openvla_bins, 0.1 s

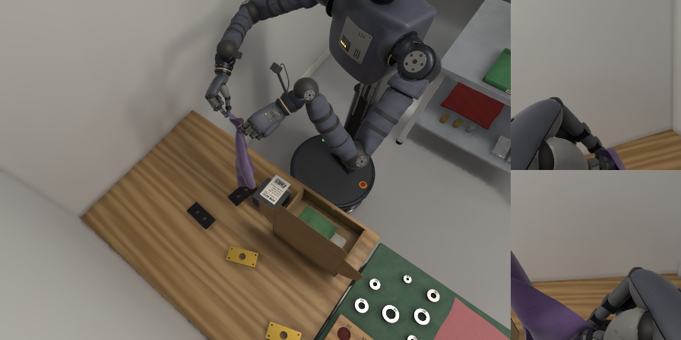R -104 -200 1210, 38 87 32, -80 48 -35, 0, tips 14 38 125, 17 50 125, 7 45 63, -10 43 56, -22 42 51. L -36 -125 1051, -57 31 76, 57 -52 64, 0, tips 15 -40 125, 17 -53 126, 7 -45 63, -10 -43 56, -22 -42 51. Base. Camera 1386, -5 -44 -89

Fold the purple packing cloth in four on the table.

121 125 125 129 122 129 1 128 128 128 128 128 128 128 128 128 128 128 128 128 128 128 126 127 129 126 129 129 2 128 128 128 128 128 128 128 128 128 128 128 128 128 128 128 128 128 128
